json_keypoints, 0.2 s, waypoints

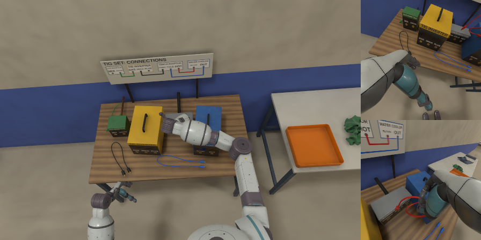R 842 -137 359, 30 3 -95, 16 -99 2, 0, tips 24 48 133, 28 66 136, 9 56 78. L 537 328 267, -28 -61 -74, -91 -8 40, 119, tips 21 14 152, 30 -130 154, 6 -130 154. Base. Camera 24 81 1807, 50 -13 -86, -36 -93 -6
{"right": {"points": [806.4, -140.5, 473.4, 840.4, -127.0, 358.7, 843.5, -146.7, 359.0], "thumb": [24.4, 48.1, 133.5], "index": [27.7, 65.9, 136.4], "middle": [8.6, 56.1, 78.3]}, "left": {"points": [570.8, 400.3, 356.4, 474.0, 322.2, 295.1, 600.7, 333.0, 238.9], "thumb": [21.4, 13.7, 151.9], "index": [29.9, -129.7, 153.6], "middle": [5.8, -130.2, 154.5]}, "base": [0.0, 0.0, 0.000]}

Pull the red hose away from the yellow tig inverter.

{"right": {"points": [807.2, -137.8, 473.2, 842.5, -123.8, 358.9, 844.9, -143.9, 359.0], "thumb": [26.9, 67.4, 121.9], "index": [31.9, 46.1, 122.5], "middle": [8.7, 55.6, 78.6]}, "left": {"points": [570.6, 400.2, 356.3, 474.2, 321.9, 294.8, 600.9, 333.1, 238.8], "thumb": [21.3, 13.5, 151.9], "index": [29.9, -129.5, 153.6], "middle": [5.8, -130.0, 154.5]}, "base": [0.1, 0.2, 0.000]}
